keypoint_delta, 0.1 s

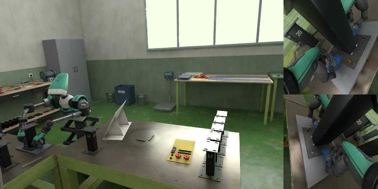R -1116 799 1572, 1 100 -3, 33 -3 -94, 12, tips 17 27 107, 17 64 108, 6 44 68, -10 41 61, -22 40 54. L -952 799 1492, -3 100 -2, 83 4 56, 12, tips 17 -28 107, 18 -64 108, 6 -45 64, -10 -42 58, -22 -41 52. Base. Camera 836, -2 25 97, 100 6 0

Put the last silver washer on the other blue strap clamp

R500500500498500504501500496t500498500i500502500m500500500r500500500l500500500 L500500500504500503496500497t500502500i500498499m500500501r500500500l500500500 B500500500
